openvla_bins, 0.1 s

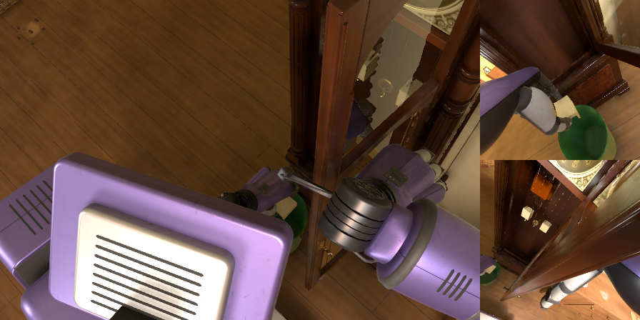R 282 84 1090, 10 41 91, 70 -68 23, 168, tips 26 -18 216, 37 182 218, 7 183 219, -22 184 213, -49 181 180. L 155 155 1912, 22 30 93, -71 70 -6, 44, tips 27 -33 218, 27 -128 219, 11 -79 110, -18 -75 98, -39 -74 89. Camera 2264, -10 -41 -91

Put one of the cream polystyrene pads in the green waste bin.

128 128 128 128 128 128 255 128 128 128 128 128 128 128 128 128 128 128 128 128 128 128 127 133 139 126 125 129 45 128 128 128 128 128 128 128 128 128 128 128 128 128 128 128
